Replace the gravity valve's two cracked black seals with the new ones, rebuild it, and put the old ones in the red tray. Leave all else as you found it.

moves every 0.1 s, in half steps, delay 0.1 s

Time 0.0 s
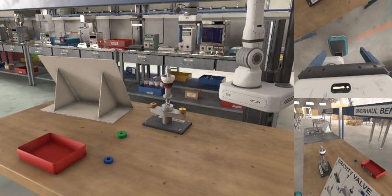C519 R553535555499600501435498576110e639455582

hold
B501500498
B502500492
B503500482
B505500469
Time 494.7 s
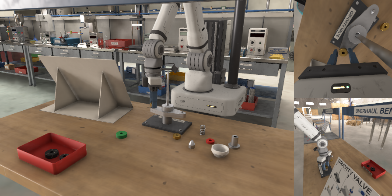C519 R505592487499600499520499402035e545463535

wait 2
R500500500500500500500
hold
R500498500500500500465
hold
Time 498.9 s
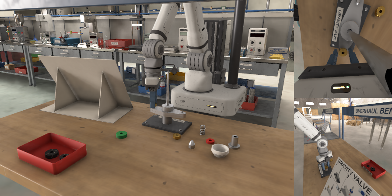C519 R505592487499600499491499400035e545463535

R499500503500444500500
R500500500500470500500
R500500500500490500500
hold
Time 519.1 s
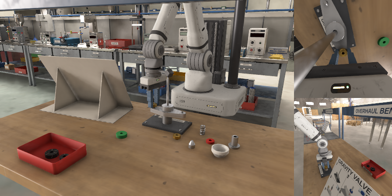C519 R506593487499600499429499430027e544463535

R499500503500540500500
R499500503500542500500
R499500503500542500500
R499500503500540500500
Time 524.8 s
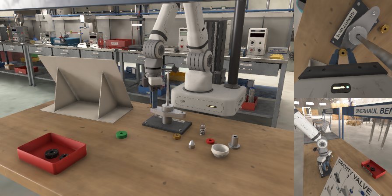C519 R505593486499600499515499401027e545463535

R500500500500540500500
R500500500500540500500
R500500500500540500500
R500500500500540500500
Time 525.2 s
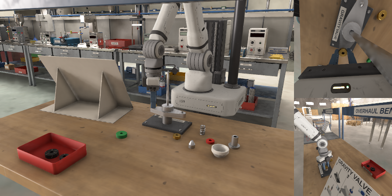C519 R505593487499600499486499401027e545463535

R498500501500540500500
R498500501500540500500
R498500501500540500500
R498500501500540500500
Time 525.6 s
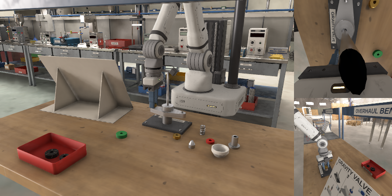C519 R506593487499600499458499409027e544463535

R498500501500540500500
R500500500500538500500
R500500500500530500500
R500500500500522500500
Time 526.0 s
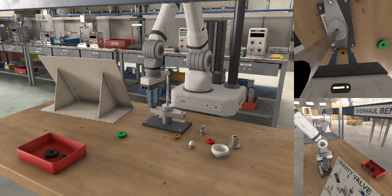C519 R506593487499600500435499424028e544463535

R500500500500516500500
R500500500500514500500
R500500500500514500500
R500500500500516500500
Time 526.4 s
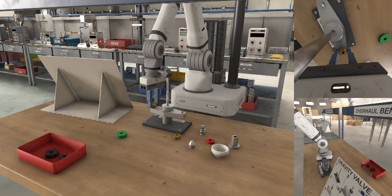C519 R506593487498600500426499433027e544463535

R500500500500524500500
R500500500500534500500
R500500500500540500500
R500500500500540500500
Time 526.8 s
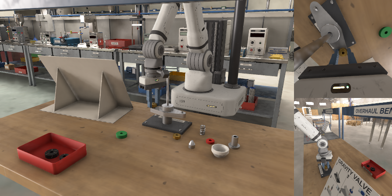C519 R506593487498600500416499446027e544463535

R500500500500530500500
R500500500500486500500
R500500500
hold
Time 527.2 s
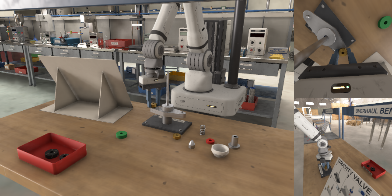C519 R506593487498600500409499458027e544463535

hold
hold
R500500500500500500490
R500500500500502500500
R500500500500504500500
hold
R500500500500504500500
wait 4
R500500500500504500500
R500500500500506500500
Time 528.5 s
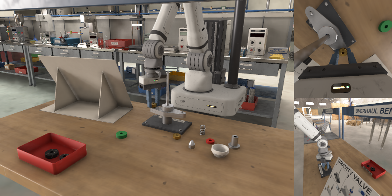C519 R506593487498600500411499455026e544463535

hold
R500500500500506500500
hold
hold
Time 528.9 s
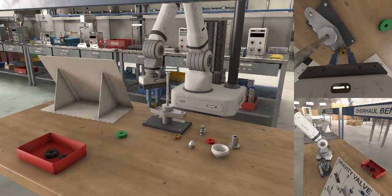C519 R506593487498600500410499457026e544463534

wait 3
R500500500500504500500
hold
R500500500500506500500
hold
R500500500500506500500
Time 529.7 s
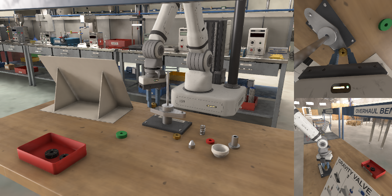C519 R506593487499600500409499458026e544463534

hold
hold
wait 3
R500500500500504500500
R500500500500506500500
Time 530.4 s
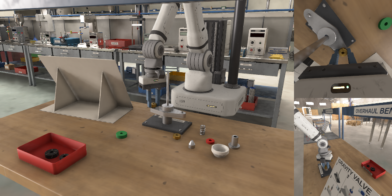C519 R506593487499600500408499460026e544463534

hold
R500500500500506500500
hold
hold
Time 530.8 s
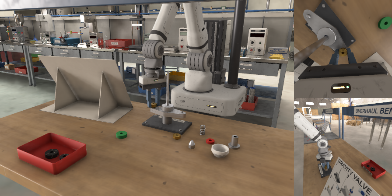C519 R506593487499600501408499461026e544463534

hold
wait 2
R500498500500504500500
R500500500500506500500
hold
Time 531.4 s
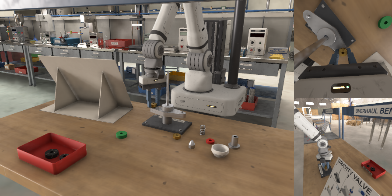C519 R506593487499600501407499462026e544463535

R500500500500506500500
hold
hold
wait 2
R500500500500504500500
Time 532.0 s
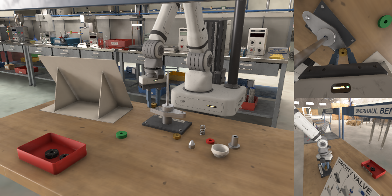C519 R506593487499600501407499464026e544463534

R500500500500506500500
hold
R500500500500506500500
hold
hold
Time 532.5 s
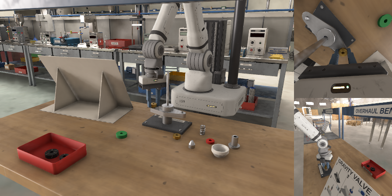C519 R506593487499600501406499465026e544463534

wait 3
R500500500500504500514
R500500500500504500511
hold
hold
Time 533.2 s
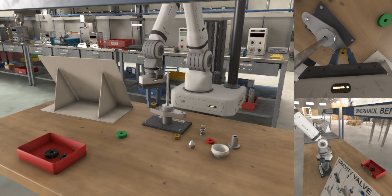C519 R506593487499600501406499467027e544463534

hold
hold
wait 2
R500494500
R498486501
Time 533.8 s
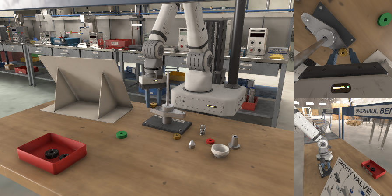C519 R506593487499600501405499468037e544463534

R497478502
R495470503
R493452505500506500500
R491436504498512501500
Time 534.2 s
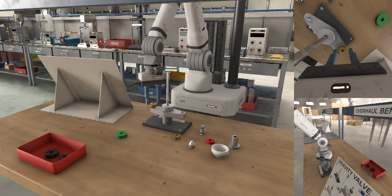C519 R505589488499600501405499468037e546462537

R487426495498522501500
R482426481500530500500
R476442458502534499500
R475462442502534499500
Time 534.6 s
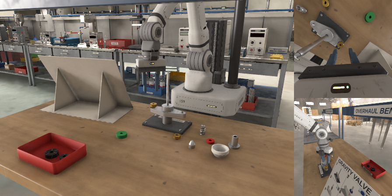C519 R503574486498600500402498482037e551459543

R478478437500536500500
R486484441500536500500
R499490452500534500500
R512496460500534500500
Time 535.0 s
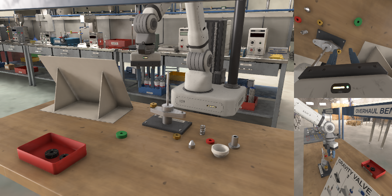C519 R499568474499600501400498508037e547461537

R522502468498536501500
R527502472498536501500
R529504475500534500500
R529504475500534500500
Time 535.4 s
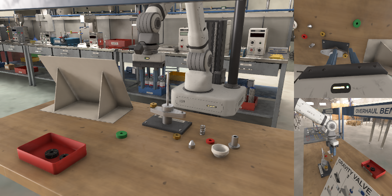C519 R502568467498600501405498530037e548462534

R529504475499536498500
R529504475499536498500
R529506475500534500500
R531506474500534500500
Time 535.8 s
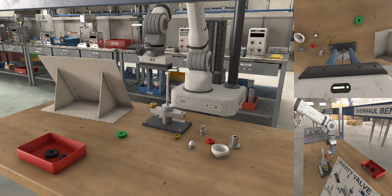C519 R509569461499600502417498556037e549463531

R531504474498536501500
R529504475498536501500
R528508478500534500500
R528514478499534498500
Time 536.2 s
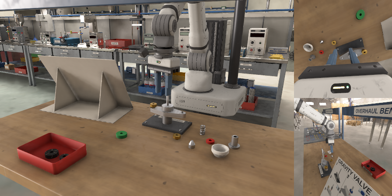C519 R516570456499600502434498575037e550464528

R525522480499536498500
R523530484500536500500
R521540488500534500500
R520550491500534500500
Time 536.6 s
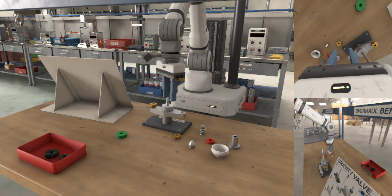C519 R521574451500600502456498590037e551465524

R519554492500536500500
R516556491500536500500
R514560493500534500500
R515562494499532498500
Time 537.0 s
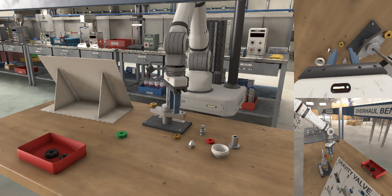C519 R525585449500600502480498598037e551469518

R513562494497526499500
R508558494498520501500
R504552499
R502544499
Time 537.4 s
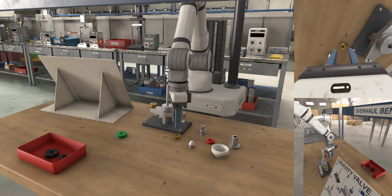C519 R528598448500600502500498600037e549473511

R500536500
R500530500
R500522500
R499514503
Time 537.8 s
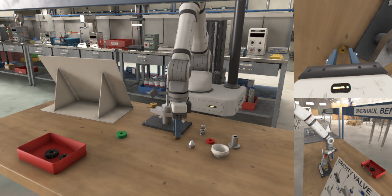C519 R528607448500600502501498600037e548477506

R498510501
R500508500
hold
hold
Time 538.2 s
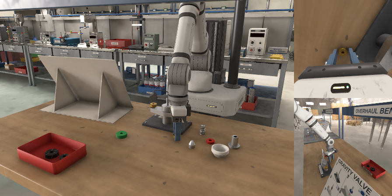C519 R528609448500600502501498600037e547478505

hold
R500500500500500500495
hold
hold
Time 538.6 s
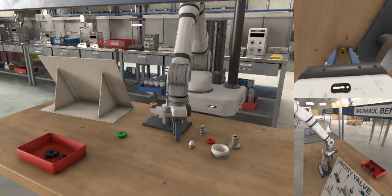C519 R528610448500600501501499600037e547478505

R500498500500500500495
hold
R500500500500500500495
hold
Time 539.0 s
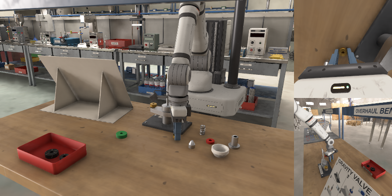C519 R528609448500600502501498600027e547478505

R500500500500500500495
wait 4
R500492500
R500480500
R500468500
R501458502
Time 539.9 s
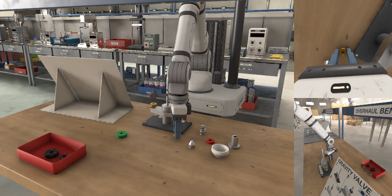C519 R528607448500600501501499600027e547477506

R500450500
R500444500500502500500
R500444500
R502444503
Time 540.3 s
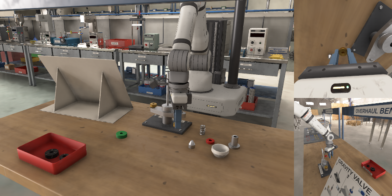C519 R528596448500600501502499600027e549473511

R513448518
R525456539
R537470557
R544482567502498499500
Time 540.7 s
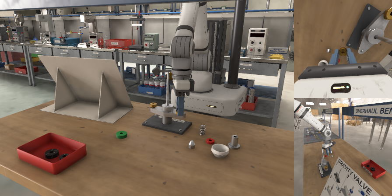C519 R531586453500600501502499600027e553467520

R536492563502488499500
R522498553500478500500
R507502539500472500500
R497504527500468500500
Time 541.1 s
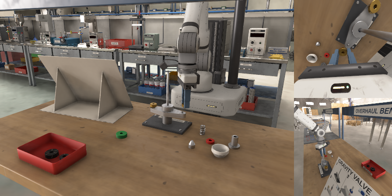C519 R537585465500600501491499600027e557462530

R490508521502468499500
R490512517502470499500
R494514512500480500500
R496514505
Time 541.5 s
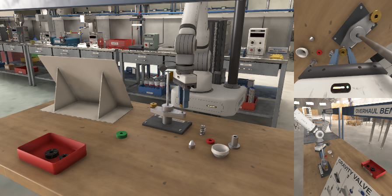C519 R536587470500600502469498595027e557461532

R498510501500498500500
R500508500
hold
hold
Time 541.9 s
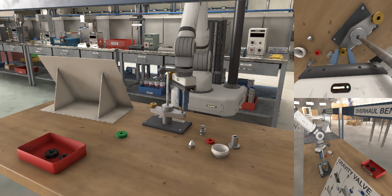C519 R536589470500600502467499595027e556462531

hold
R499500498
R497502499
hold
hold
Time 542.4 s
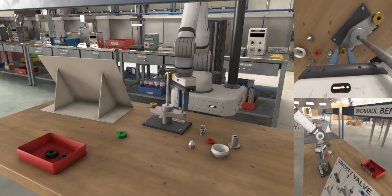C519 R535590470500600502468499595027e556462530

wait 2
R500500500
hold
R500502500
hold
R500502500
hold
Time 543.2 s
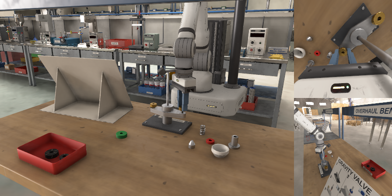C519 R535590470500600502468499595027e556462530

hold
R500502500
hold
R500502500
hold
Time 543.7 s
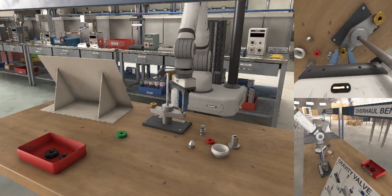C519 R535591470500600502468499595027e556462530

R500502500
hold
R500502500
hold
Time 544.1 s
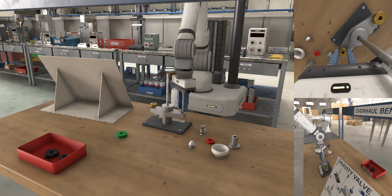C519 R535591470500600502468498595027e555463529

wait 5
R499500498500510500500
R499500498500520500500
R500500500500534500500
R500500500500542500500
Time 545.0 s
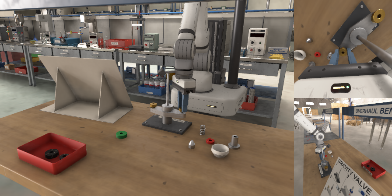C519 R535591470500600502474498597027e555463529

R500500500500548500500
R500500500500548500500
R500500500500548500500
R500500500500548500500
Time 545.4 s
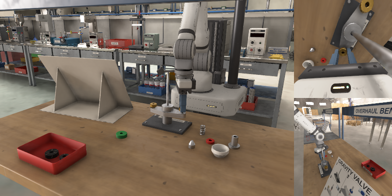C519 R535591470501600502506498600027e555463529

R500500500500548500500
R500500500500548500500
R500502500500548500500
R500502500500548500500
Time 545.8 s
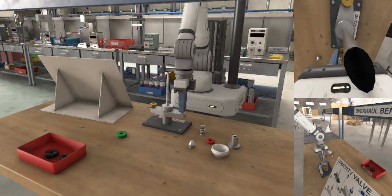C519 R535591469501600501540498592027e555463529

R500502500500548500500
R500502500500548500500
R500502500500548500500
R500502500500546500500
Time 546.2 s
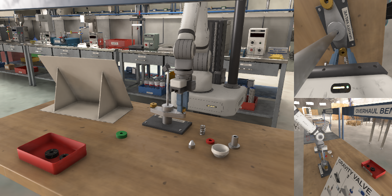C519 R535591469502600501566498575027e555463529

R500502500500546500500
R500502500500548500500
R500502500500548500500
R500502500500546500500
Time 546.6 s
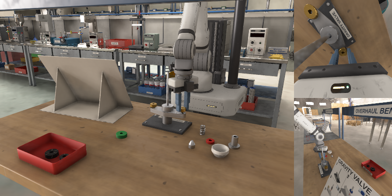C519 R534591469502600500590498544027e555463529

R500502500500538500500
R500504500500528500500
R500504500500514500500
hold
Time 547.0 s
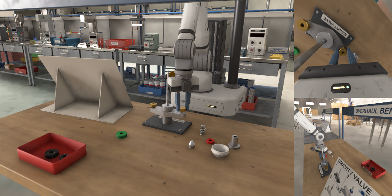C519 R534591469502600499598498518027e555462529

hold
hold
hold
R500502500
hold
R500500500
hold
R500498500
R500498500500500500500
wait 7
R500498500500500500514
R500498500500500500508
